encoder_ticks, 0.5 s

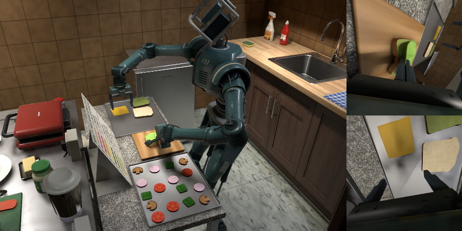R joints 85 30 -92 80 -93 85 132, 532 -151 92, 0 0 -100, -99 -15 0, 100. L joints 60 70 -85 113 -61 40 -158, 386 164 57, 8 -76 -64, 6 -64 77, 2. Torso joints 455. Base. Camera 601 1332 915, -21 -83 -52, -97 24 0
3019,2392,1002,2963,988,3018,3549,100,2727,2845,1075,3335,1351,2500,253,2,455,0,0,2048

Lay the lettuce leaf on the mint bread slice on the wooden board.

3019,2392,1002,2962,988,3018,3549,100,2728,2846,1063,3327,1362,2494,232,14,455,0,0,2048
